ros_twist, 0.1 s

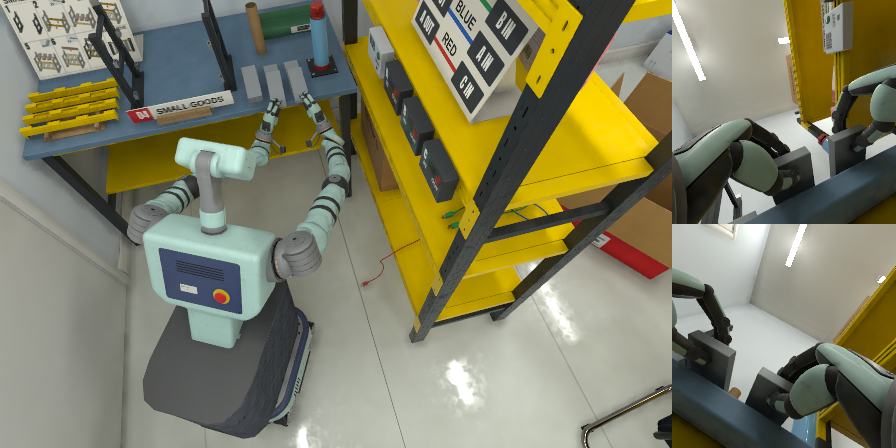R 842 -46 821, 65 75 10, -8 -6 99, 8, tips 13 28 104, 19 49 105, 4 50 105. L 798 35 818, 98 -17 13, 15 9 -98, 8, tips 12 -28 104, 18 -50 105, 2 -49 105. Base. Camera -227 -479 1829, 48 16 -86, 23 -97 -5

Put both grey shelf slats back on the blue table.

right_twist: {linear: {x: 0.000, y: 0.000, z: 0.000}, angular: {x: 0.00, y: 0.00, z: 0.00}}
right_gripper: {position: 0.000}
right_thumb: {thumb_x: -0.006, thumb_y: -0.089, thumb_z: 0.039}
right_index: {index_x: 0.006, index_y: 0.065, index_z: 0.029}
right_middle: {middle_x: 0.007, middle_y: 0.030, middle_z: 0.015}
left_twist: {linear: {x: 0.001, y: -0.007, z: -0.002}, angular: {x: 0.00, y: 0.00, z: 0.00}}
left_gripper: {position: 0.000}
left_thumb: {thumb_x: 0.002, thumb_y: 0.091, thumb_z: 0.039}
left_index: {index_x: 0.003, index_y: -0.047, index_z: 0.017}
left_middle: {middle_x: -0.001, middle_y: -0.041, middle_z: 0.020}
cmd_vel: {linear: {x: 0.000, y: 0.000}, angular: {z: 0.00}}
